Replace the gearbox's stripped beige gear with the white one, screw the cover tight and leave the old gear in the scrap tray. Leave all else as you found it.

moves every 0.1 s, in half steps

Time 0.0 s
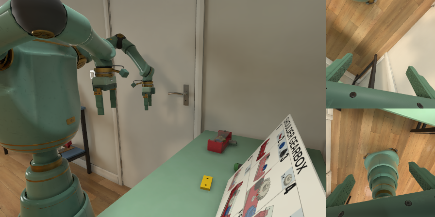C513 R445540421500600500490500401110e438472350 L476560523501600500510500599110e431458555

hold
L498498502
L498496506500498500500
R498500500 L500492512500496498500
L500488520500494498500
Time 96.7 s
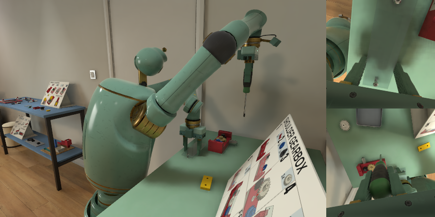C513 R584515434500600500445500416029e538487384 L531598445500600500583500444055e527521514

L499510502
hold
hold
hold
L500504500
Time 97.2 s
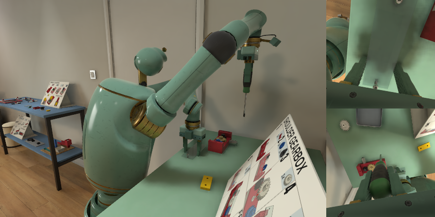C513 R583515434500600500445500416029e539487384 L531599446500600500583499445055e527522515

L500508500
hold
hold
L500504500
L500502500500500500520
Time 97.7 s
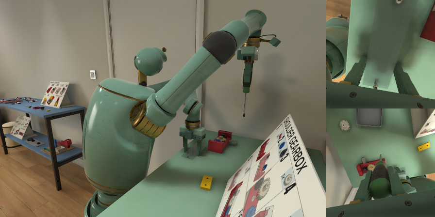C513 R583516434500600500445500416029e539488384 L531599446500600500583499445055e527522515

L500500500
R498498499
L500500500
hold
hold
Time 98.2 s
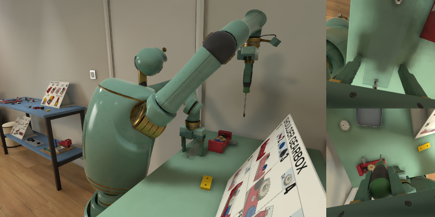C513 R583515434500600500445500416029e538487384 L532599446500600500583500445075e527522515

hold
L498498499500500500503
L498494499
L498472499
L500446500500500500497
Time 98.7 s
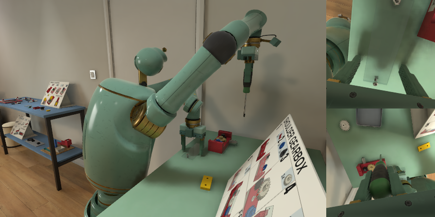C513 R584516434500600500445500416029e538487384 L532595446500600500583500445078e527520515

L505418504
L514406508500500500464
L544430524
L575466540
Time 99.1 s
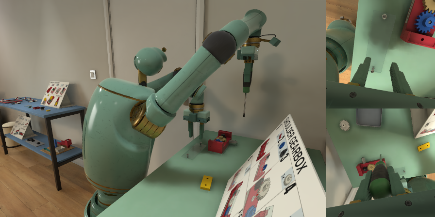C513 R583515434500600500445500416029e538487384 L538580449501600499583499444040e524512519

L597492555
L604504558
L608508559
L604508558
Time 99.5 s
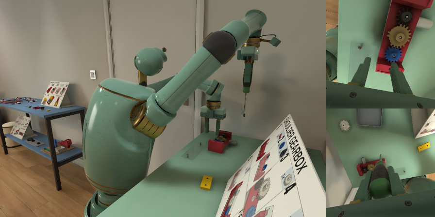C513 R583515434500600500445500416029e538487384 L560580461500600499583500444040e526519525

L582506547
L557504531
R498498499 L528502515
hold
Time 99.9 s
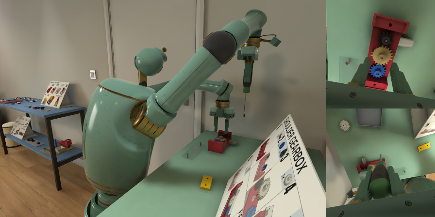C513 R584516434500600500445500416029e538487384 L571581467500600499583500444040e527524525

hold
hold
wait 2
L499498497
L500498496
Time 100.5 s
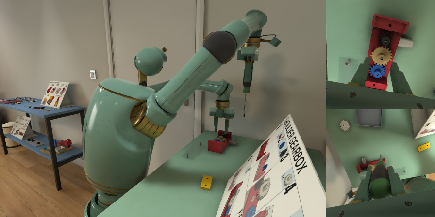C513 R584516434500600500445500416029e539487384 L571581467500600500583499445040e527524525

hold
hold
hold
L497522501e502506501
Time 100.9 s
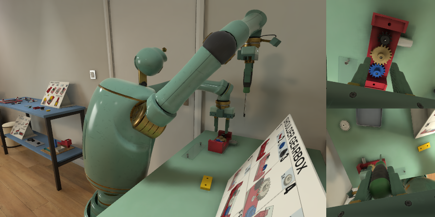C513 R584516434500600500445500416029e539487384 L571581466500600499583499445040e528524525

L497542503502498501500
L497542503
L499526502
L500510500
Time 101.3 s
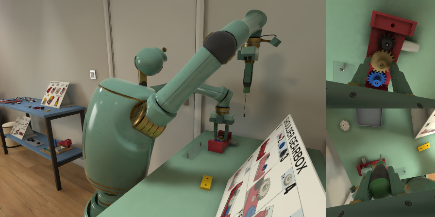C513 R584516434500600500445500416029e539487384 L571589467500600500584500445040e528527525

L498502499
hold
L498498499500500500460
hold
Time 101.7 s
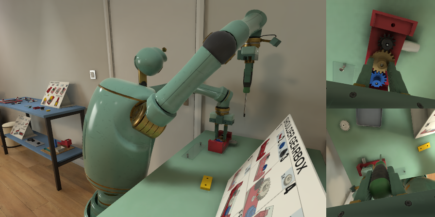C513 R584516434500600500445500416029e539487384 L571589467500600500584500445017e528527525

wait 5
L499500502
hold
L499498502
hold
hold
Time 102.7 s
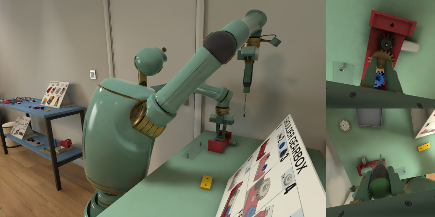C513 R584516434500600500445500416029e539487384 L571589467500600500584500445017e528527525

L497492501
L497482501
L499470502
L497456501
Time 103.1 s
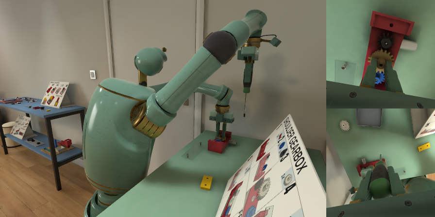C513 R584516434500600500445500416029e539487384 L571586467500600500584500445017e528526525

L492434499
L480416496
L457412494
L437418490
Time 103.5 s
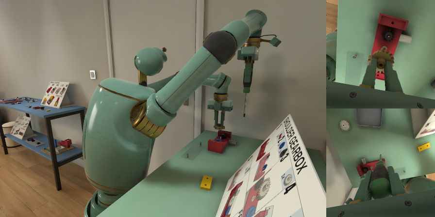C513 R584516434500600500445500416029e539487384 L566570466500600500584500445017e525516526

L429424489e467434513
L432428488e465436508
L446446490
L465466495
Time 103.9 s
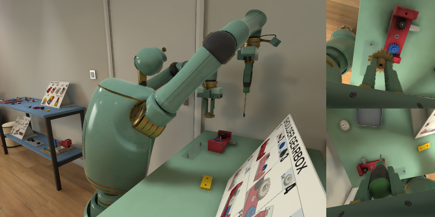C513 R583516434500600500445500416029e539488384 L553556464501600500584500445017e518503528

L484482498
hold
L496498499
hold
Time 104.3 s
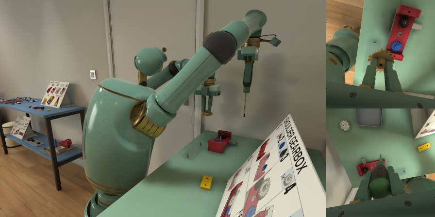C513 R584516434500600500445500416029e539487384 L551554464500600500584500445017e517502528

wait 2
B500500498
B500500492
B500500484
B499501475
